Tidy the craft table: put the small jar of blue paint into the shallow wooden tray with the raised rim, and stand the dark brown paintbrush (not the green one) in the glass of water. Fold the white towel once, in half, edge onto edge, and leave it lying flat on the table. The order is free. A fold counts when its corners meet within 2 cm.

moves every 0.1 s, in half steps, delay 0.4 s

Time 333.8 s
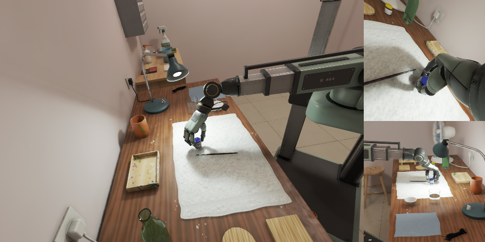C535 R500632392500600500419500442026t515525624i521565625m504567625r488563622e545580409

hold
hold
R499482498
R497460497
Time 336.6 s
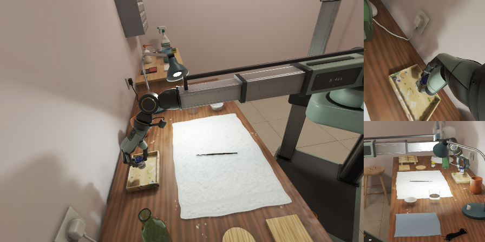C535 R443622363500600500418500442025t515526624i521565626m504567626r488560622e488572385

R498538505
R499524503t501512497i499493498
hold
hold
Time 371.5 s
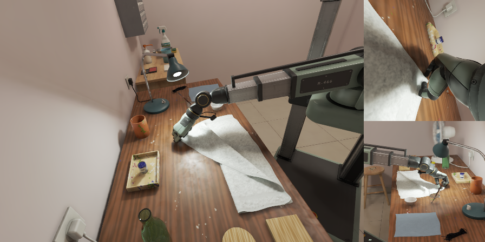C535 R480642410470591529430500428006t516531606i518560608m506543574r490540566e536591415

Rt501503500i500496500
Rt501503500i500496500
Rt501503501i500496500
Rt501504501
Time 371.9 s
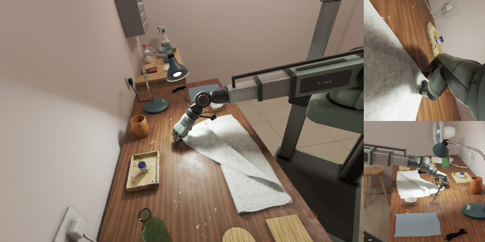C535 R480642410470591529430500428000t516535606i519555607m506543574r490540566e536591415

Rt501499500i501496499
Rt502503498
Rt502509495i502491495m500500498r500500498
Rt503515492i503487491m500500497r500500497
R500504500t503516491i503486490m500500497r500500497
R504490501500502500500i503486491m500500497r500500497
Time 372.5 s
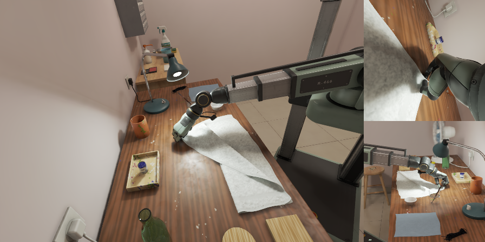C535 R480642410470591529430500428000t517536606i519552608m506543574r490540566e536591415

R510470503501506502500t503515492m500500497r500500497
R520436508499510504500m500500497r500500497
R532408512498514505500t502511495i502490494m500500497r500500497
R547390520495516504500t501507497i501494497m500500497r500501497
R562388527492516503500m500500497
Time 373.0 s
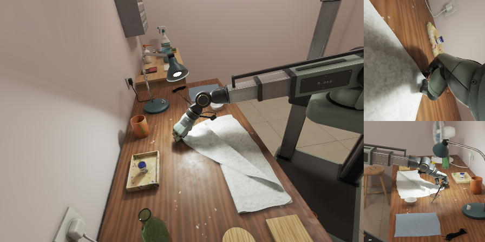C535 R480641410470591529430500428000t517537605i519552607m507543570r490540562e537590415

R578396536489512498500t502509496i502492495m500500497r500501498
R590410545485508493500t502511495i502490494m500501498r500501499
R601428552480504486500t502512494i502489493
R610446559477500483500t503514493i503488492m500501499r499501499
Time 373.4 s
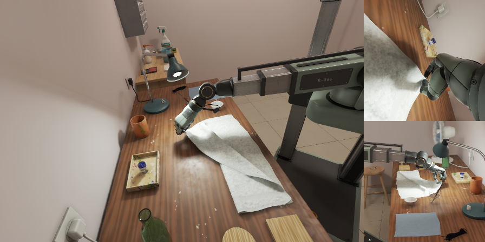C535 R485627413470591530425497434000t517536606i519552608m507543566r490541558e545578416

R615468564473498478500t503515492i503486491m500501499
R619486567472496476500t503515491i503486490
R617508567474496473500
R614526566474498475500
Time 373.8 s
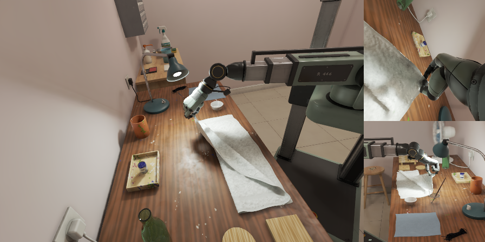C535 R500613420475594523422494438000t517537606i520552608m507544563r490542556e558567424

R607548564477500476500i503486491
R600564561480502479500
R581574550484504484500
R563576540488506489500
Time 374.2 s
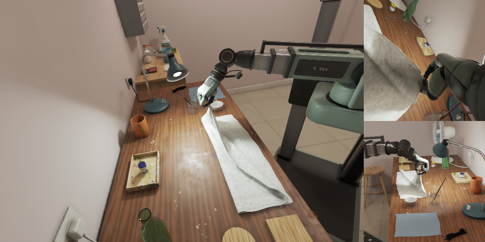C535 R520611430487599508422495437000t517537605i519552607m507545562r489543555e570565438

R544572529491508493500
R533566522496508495500
R526564519497510497500
R522562515497508499500
